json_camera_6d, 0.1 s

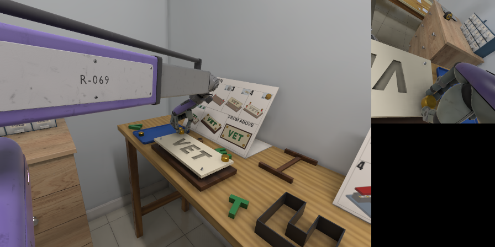R -18 26 826, -2 93 35, -99 3 -12, 18, tips 15 30 122, 24 63 123, 6 64 123, -8 28 65, -17 31 57. Base. Camera 391, 2 -93 -36
{"arm": {"position": [-0.018, 0.026, 0.826], "rotation": [0.118, 0.354, -0.928, -0.993, 0.027, -0.115], "gripper": 0.018, "thumb": [0.015, 0.030, 0.122], "index": [0.024, 0.063, 0.123], "middle": [0.006, 0.064, 0.123], "ring": [-0.008, 0.028, 0.065], "little": [-0.017, 0.031, 0.057]}, "base": [0.000, 0.000, 0.000]}

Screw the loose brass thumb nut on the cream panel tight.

{"arm": {"position": [-0.019, 0.026, 0.825], "rotation": [-0.338, 0.325, -0.883, -0.941, -0.135, 0.310], "gripper": 0.003, "thumb": [0.017, 0.049, 0.115], "index": [0.023, 0.054, 0.121], "middle": [0.005, 0.056, 0.120], "ring": [-0.008, 0.029, 0.064], "little": [-0.017, 0.031, 0.058]}, "base": [0.000, 0.000, 0.000]}
